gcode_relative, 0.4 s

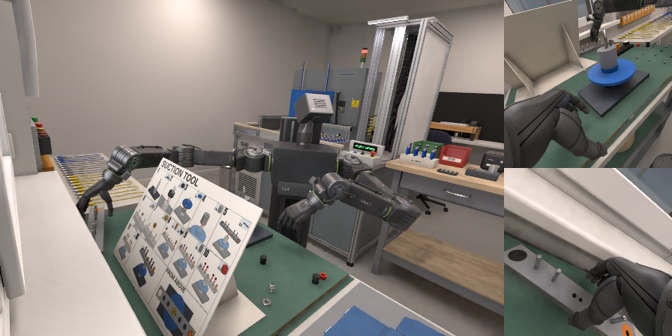R 473 -684 870, 11 8 -99, 51 -86 -1, 63, tips 13 2 105, 17 77 105, 3 77 105, -10 77 102, -23 75 92. L 409 -74 867, -34 -19 -92, -50 87 0, 38, tips 13 -5 105, 13 -73 105, 5 -37 62, -9 -34 55, -18 -32 50. Base. Camera 1202 -182 1273, -96 -3 -27, -5 100 8

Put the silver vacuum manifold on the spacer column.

T1 G91 G1 X3.6 Y0.0 Z-12.8 A0.0 B0.0 C0.0 S62.7
T2 G91 G1 X0.0 Y0.0 Z0.0 A0.0 B0.0 C0.0 S37.8
